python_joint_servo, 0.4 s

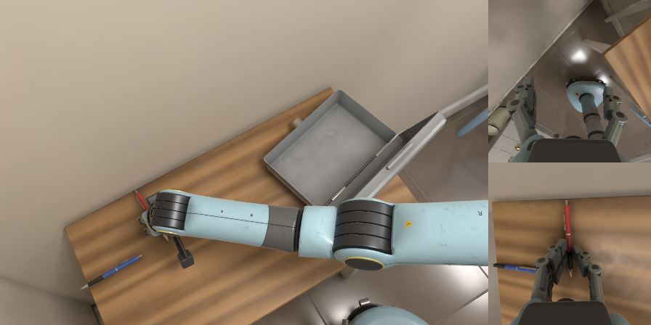R joints 53 -6 33 -13 -62 50, 717 -202 16, 39 -10 -91, -64 -75 -19, 10. L joints 53 0 63 0 -115 0, 616 241 160, -1 0 -100, 0 -100 0, 104. Torso joints 472. Camera 412 1 982, 15 -36 -92, -96 -27 -5
right.servo_j([0.930, -0.100, 0.572, -0.219, -1.083, 0.874])
right.gripper.move(0.010)
left.servo_j([0.930, 0.000, 1.102, 0.000, -2.007, 0.000])
left.gripper.move(0.104)
torso.move(0.472)

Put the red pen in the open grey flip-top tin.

right.servo_j([0.894, -0.103, 0.761, -0.209, -1.230, 0.839])
right.gripper.move(0.007)
left.servo_j([0.930, -0.001, 1.101, 0.000, -2.007, 0.000])
